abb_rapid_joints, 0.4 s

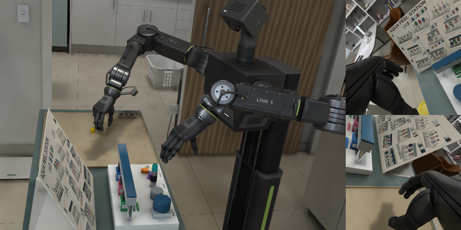R joints 110 58 -124 115 75 -36 29, 505 -182 135, 0 0 -100, 80 60 0, 43, tips 12 11 105, 20 67 105, 6 67 105, -8 33 55, -18 33 50. L joints -2 105 15 123 86 -62 41, 453 343 290, 0 0 -100, -100 0 0, 81, tips 13 10 103, 18 -89 104, 3 -90 105, -11 -90 102, -24 -88 86. Torso joints 782. Base. Camera 941 1240 836, -42 -82 -39, -91 41 11
T_ROB_R: MoveAbsJ [109.6,57.8,-123.6,115.5,74.6,-36.1,28.9], vmax, fine, tool0;
T_ROB_R: g_MoveTo 43.1;
T_ROB_R: Set_thumb [12.4,11.3,104.8];
T_ROB_R: Set_index [20.2,66.8,105.3];
T_ROB_R: Set_middle [5.6,67.2,105.3];
T_ROB_R: Set_ring [-8.0,33.4,55.4];
T_ROB_R: Set_little [-17.7,32.6,50.0];
T_ROB_L: MoveAbsJ [-2.3,105.5,14.7,123.2,86.2,-62.1,41.5], vmax, fine, tool0;
T_ROB_L: g_MoveTo 80.6;
T_ROB_L: Set_thumb [12.6,10.3,103.3];
T_ROB_L: Set_index [17.7,-89.0,104.3];
T_ROB_L: Set_middle [3.3,-89.5,105.3];
T_ROB_L: Set_ring [-10.6,-90.1,102.1];
T_ROB_L: Set_little [-23.7,-87.9,85.7];
Set_torso [782.1];
Set_base [0.0,0.0,0.0];

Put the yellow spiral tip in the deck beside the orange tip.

T_ROB_R: MoveAbsJ [98.5,67.9,-115.8,98.2,115.5,-40.8,-41.4], vmax, fine, tool0;
T_ROB_R: g_MoveTo 42.7;
T_ROB_R: Set_thumb [12.5,11.1,104.8];
T_ROB_R: Set_middle [5.7,67.4,105.4];
T_ROB_R: Set_ring [-8.0,33.4,55.5];
T_ROB_R: Set_little [-18.1,33.2,49.2];
T_ROB_L: MoveAbsJ [-2.5,105.4,14.6,123.3,85.9,-61.9,41.6], vmax, fine, tool0;
Set_torso [783.6];
Set_base [0.1,0.1,0.0];
